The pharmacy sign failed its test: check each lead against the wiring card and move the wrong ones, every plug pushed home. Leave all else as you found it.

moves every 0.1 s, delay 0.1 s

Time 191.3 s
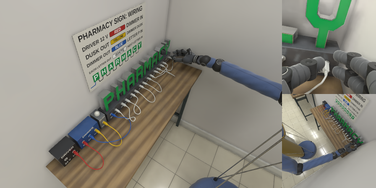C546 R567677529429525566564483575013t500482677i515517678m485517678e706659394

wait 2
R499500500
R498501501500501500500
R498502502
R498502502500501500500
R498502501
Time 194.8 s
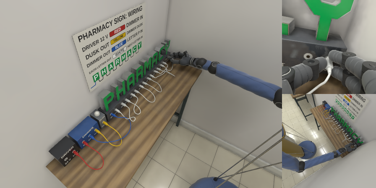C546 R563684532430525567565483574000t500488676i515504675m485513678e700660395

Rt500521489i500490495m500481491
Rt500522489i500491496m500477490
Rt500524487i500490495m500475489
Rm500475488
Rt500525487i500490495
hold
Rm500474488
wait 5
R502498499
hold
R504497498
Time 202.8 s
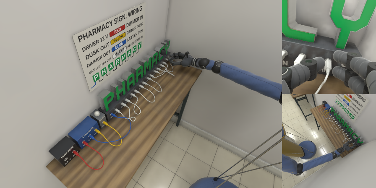C546 R562678521423524559556483581013t500482676i515516678m485517678e709658394

R510480485
R509480484
R505485490
R502494496
hold
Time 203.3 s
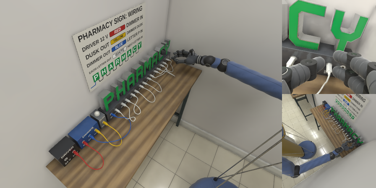C546 R565671515423524559556483581013t500482676i515516678m485517678e714657391

hold
R501494494t500496500i500504500m500504500
R504489489501500499500t500488500i500513500m500512500
R507484485t500480500i500520500m500520500
R508483483501500499500t500475500i500526500m500525500
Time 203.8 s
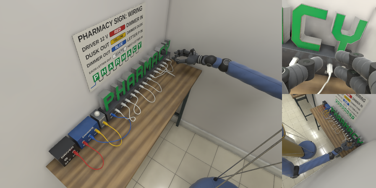C546 R567667512423524559556482581033t500471677i515526678m485527678e717657389

R509483480502500498500t500473500i500528500m500528500
R510481478502500498500t500477500i500524500m500524500
R511481477502500498500t500485500i500516500e519495492
R511481477
R512481476502499499500
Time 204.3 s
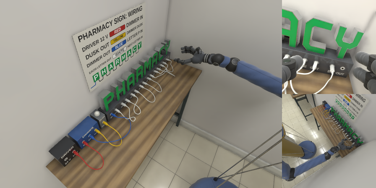C546 R573658500424525560555478580094t500441677i515557678m485557678e726655383

R513481475502499498500
R511482475502500498500
R510484476502500499500
R509485478502500499500
R509487480
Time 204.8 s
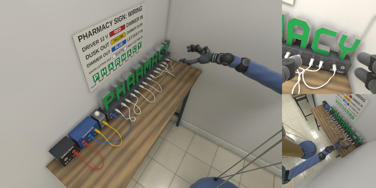C546 R579650488424526560554473580095t500441677i515558678m485558678e735653376

R507489482501500499500
R506492485
R504495492501499500500
R501497497501499500500
hold
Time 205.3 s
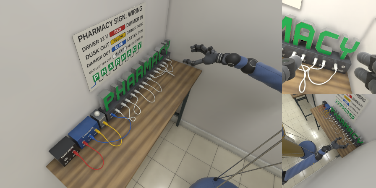C546 R582646482424526560553472580095t500441677i515558678m485558678e738652372

hold
hold
hold
hold
hold
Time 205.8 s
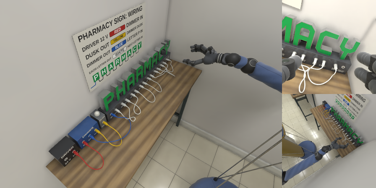C546 R582646482424526560553472580095t500441677i515558678m485558678e738652372

hold
hold
hold
hold
hold
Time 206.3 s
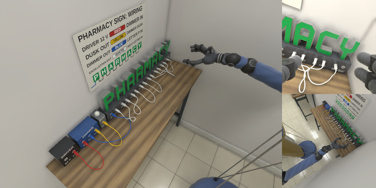C546 R582647482424526560553472580095t500441677i515558678m485558678e738652372

done
